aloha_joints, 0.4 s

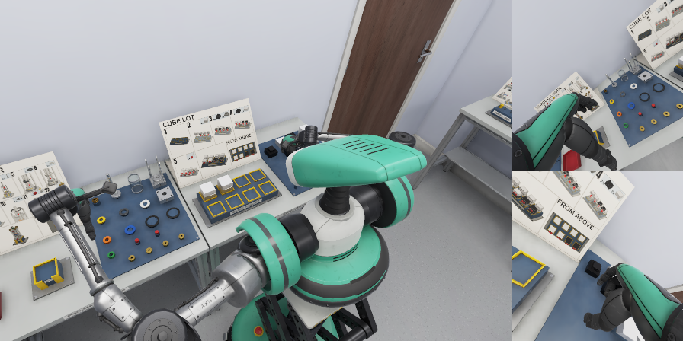R joints 84 66 -83 120 50 -69 63, 516 -224 98, 0 0 -100, 100 -6 0, 39, tips 15 10 124, 15 83 125, 6 44 74, -10 40 66, -22 39 59. L joints 68 115 -41 96 112 -73 -11, 369 565 332, -1 0 -100, -100 1 1, 96, tips 15 12 123, 21 -106 124, 4 -106 125, -13 -107 122, -28 -104 102. Torso joints 230. Base. Camera -225 442 1017, 57 -39 -72, -51 -86 6
[1.187, 2.009, -0.719, 1.679, 1.960, -1.277, -0.196, 1.00, 0.015, 0.012, 0.123, 0.021, -0.106, 0.124, 0.004, -0.106, 0.125, -0.013, -0.107, 0.122, -0.028, -0.104, 0.102, 1.471, 1.158, -1.449, 2.092, 0.864, -1.204, 1.108, 0.40, 0.015, 0.010, 0.124, 0.015, 0.083, 0.125, 0.006, 0.044, 0.074, -0.010, 0.040, 0.066, -0.022, 0.039, 0.059, 0.230, 0.000, 0.000, 0.000]

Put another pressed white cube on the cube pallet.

[1.187, 2.009, -0.719, 1.679, 1.959, -1.276, -0.196, 1.00, 0.015, 0.012, 0.123, 0.021, -0.106, 0.124, 0.004, -0.106, 0.125, -0.013, -0.107, 0.122, -0.028, -0.104, 0.102, 1.416, 1.368, -1.422, 2.021, 0.963, -1.018, 0.891, 0.40, 0.015, 0.010, 0.124, 0.015, 0.084, 0.125, 0.006, 0.044, 0.074, -0.010, 0.040, 0.066, -0.021, 0.039, 0.059, 0.230, 0.000, 0.000, 0.000]
